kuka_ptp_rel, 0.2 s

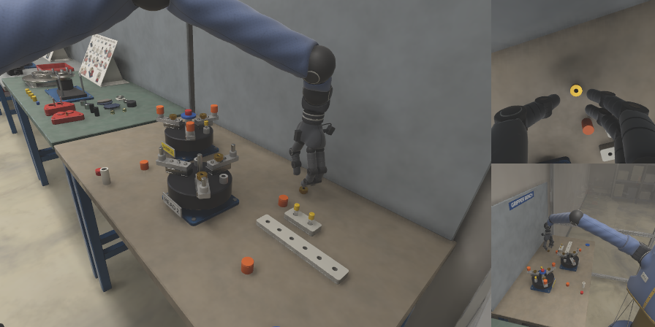R joints 117 24 119 70 59 37 -49, 693 -886 65, -1 1 -100, -74 -67 1, 46, tips 0 -35 177, 15 33 178, -15 33 178. Torso joints 574. Base. Camera -137 -968 540, 83 27 -48, 34 -94 5

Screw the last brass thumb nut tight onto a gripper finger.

PTP_REL {A1 -0.66, A2 0.72, A3 0.48, A4 -1.19, A5 -0.08, A6 0.06, A7 0.33}
GRIP(45.6)
